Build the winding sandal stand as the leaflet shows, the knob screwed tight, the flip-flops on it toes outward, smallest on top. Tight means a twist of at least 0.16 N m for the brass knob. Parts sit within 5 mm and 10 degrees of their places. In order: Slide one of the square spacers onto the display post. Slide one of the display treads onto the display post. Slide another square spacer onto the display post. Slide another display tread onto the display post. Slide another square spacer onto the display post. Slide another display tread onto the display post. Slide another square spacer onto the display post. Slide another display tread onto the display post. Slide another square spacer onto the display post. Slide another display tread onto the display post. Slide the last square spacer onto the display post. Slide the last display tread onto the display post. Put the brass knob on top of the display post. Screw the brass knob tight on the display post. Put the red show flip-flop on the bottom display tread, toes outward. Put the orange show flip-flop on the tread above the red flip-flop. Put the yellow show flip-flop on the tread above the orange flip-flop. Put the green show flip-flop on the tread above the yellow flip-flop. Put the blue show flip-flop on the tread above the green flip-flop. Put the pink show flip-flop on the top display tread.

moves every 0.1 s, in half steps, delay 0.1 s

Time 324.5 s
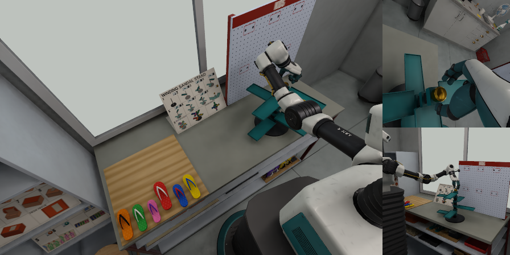C552 R604666446499600500599501511048t514516624i524579626m506579626r491540566l479539560e588642366

R515472519500482500500
R509486512500488500500
hold
hold
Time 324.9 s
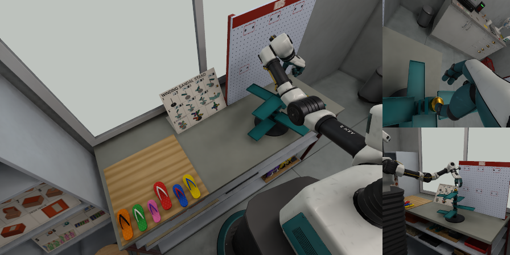C552 R606662450499600500598501521048t514516624i524579626m506579626r491540566l479539560e589639368

hold
hold
hold
hold
hold
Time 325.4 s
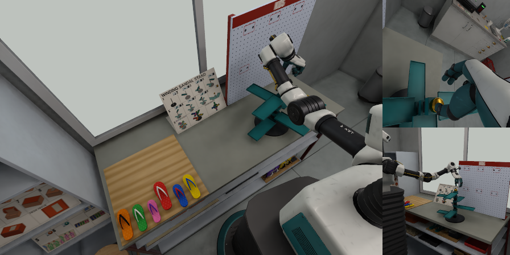C552 R606662450499600500598501522048t514516624i524579626m506579626r491540566l479539560e589639368

B500502501
B500507506
R495496495 B499514512
B499523518
B498530524
